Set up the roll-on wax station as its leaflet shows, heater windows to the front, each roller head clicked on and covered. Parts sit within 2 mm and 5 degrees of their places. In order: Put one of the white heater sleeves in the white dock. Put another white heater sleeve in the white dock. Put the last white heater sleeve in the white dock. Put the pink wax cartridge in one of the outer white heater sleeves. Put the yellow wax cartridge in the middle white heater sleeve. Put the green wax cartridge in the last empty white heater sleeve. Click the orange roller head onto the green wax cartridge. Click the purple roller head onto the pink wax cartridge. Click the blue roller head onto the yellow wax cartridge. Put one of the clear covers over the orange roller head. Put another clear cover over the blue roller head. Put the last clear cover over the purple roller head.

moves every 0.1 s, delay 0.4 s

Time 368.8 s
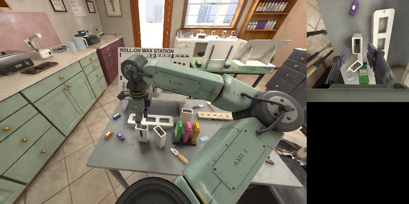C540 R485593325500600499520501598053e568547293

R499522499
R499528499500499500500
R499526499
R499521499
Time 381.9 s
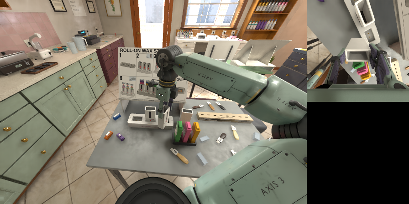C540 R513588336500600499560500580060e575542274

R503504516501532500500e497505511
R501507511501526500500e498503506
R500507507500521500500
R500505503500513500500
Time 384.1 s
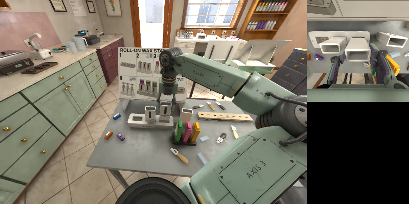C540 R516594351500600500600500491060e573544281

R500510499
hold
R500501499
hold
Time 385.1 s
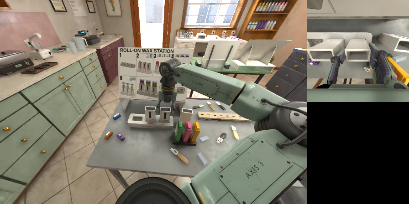C540 R516603350500600501600500491060e575547281

hold
hold
hold
R500489501
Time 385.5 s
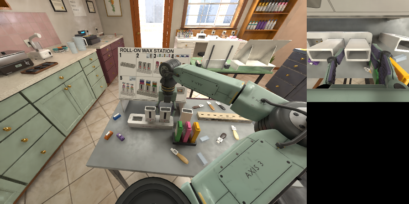C540 R516603350500600500600500491071e575547281

R500479502
R500475501
R502479500500500500507
R512483500500502500500
R524488500500503500500
R537490499500504500500
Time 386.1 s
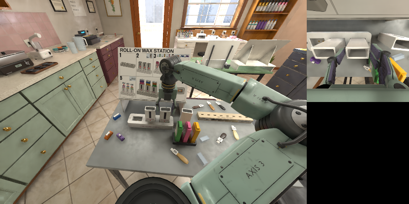C540 R516598351500600500600500491071e574545281

R546491498500506500500
R547494499500506500500
R540498500500505499500
R532505501499504499500
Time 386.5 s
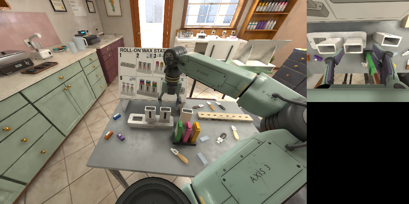C540 R521591351500600500599500489078e574543278

R521511500499503500500
R512511500
R504508500
hold
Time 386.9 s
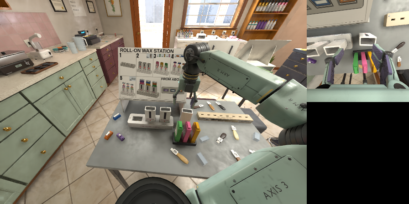C540 R540588350500600501598500480078e578544269

hold
hold
R502511503501499499500
R504522505501497499500
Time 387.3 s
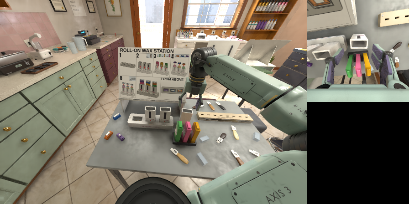C540 R546592350499600500597500478078e580547268

R503528504
R502527502
R501523501500500500500
R500516501
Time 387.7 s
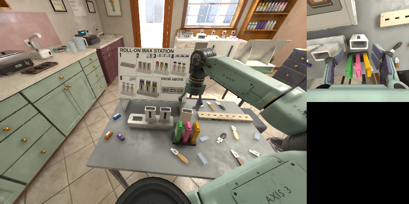C540 R547594351500600500598500478078e580547268

R500508501
R500503500
hold
R500500500500500500460
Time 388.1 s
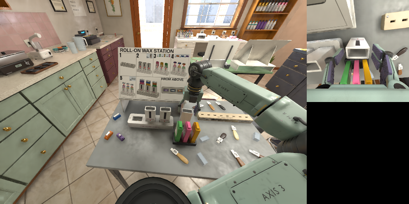C540 R548605352500600500598500480078e582553269

R500500500500500500460
R500500500500500500460
R500500500500500500460
R500500500500500500460
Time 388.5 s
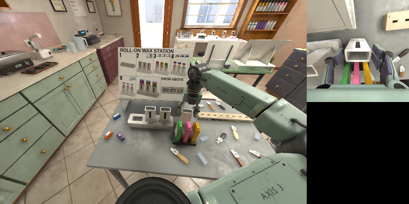C540 R548608352500600500598500480078e582554269

R500500500500500500460
R500500500500500500490
R500500500500500500490
R500498500500500500490
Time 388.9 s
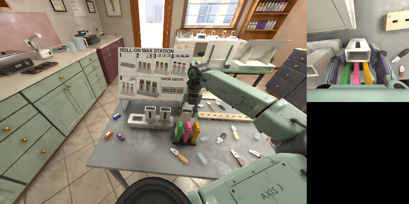C540 R548608352500600500598500480060e582554269

R500487500
R500476499
R499472499
R500476499
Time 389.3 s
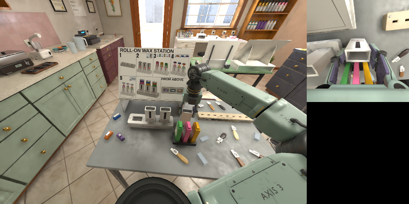C540 R548608352501600500598500480060e582554269

R500486499
R500495500
hold
hold
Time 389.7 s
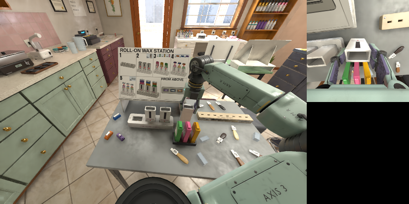C540 R548598352500600500598500480060e581550268

R500491500500494500500
R499481499500487500500
R497468497500478500500
R494458495500470500500
R489454492500465500500
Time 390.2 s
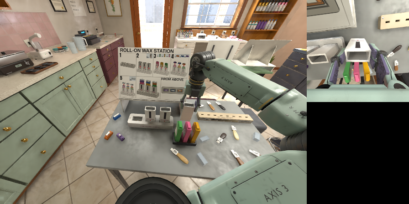C540 R548596352501600500598500480060e580548268

R483457487499463500500
R475465481499463500500
R468472477500462500500
R463481477500463500500e496493502
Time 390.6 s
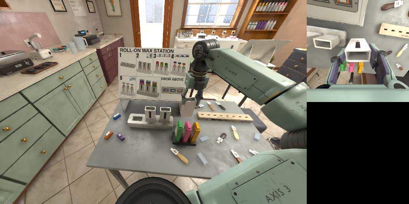C540 R546583350500600501599500512060e579545269

R458487479499462500500e493490505
R454492482499462500500e492495515
R451496486499462500500e491501524
R450497490499462500500
